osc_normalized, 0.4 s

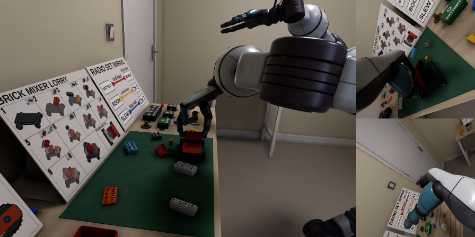R 481 -538 450, 97 7 -25, 1 -98 -22, 119, tips 21 -14 152, 30 130 154, 6 130 155. L 677 -208 77, 7 48 -88, -99 16 1, 36, tips 21 -21 153, 22 -98 154, 9 -56 78. Base. Camera 825 539 414, -11 -93 -35, -99 11 4

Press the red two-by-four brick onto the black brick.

[0.000, 0.000, 0.000, 0.000, 0.000, 0.000, -1.00, 0.000, 0.000, 0.000, 0.000, 0.000, 0.000, 0.000, 0.000, 0.000, 0.005, 0.007, -0.068, 0.000, 0.000, 0.000, 0.65, 0.000, 0.000, 0.000, 0.000, 0.000, 0.000, 0.000, 0.000, 0.000, 0.000, 0.000, 0.000]
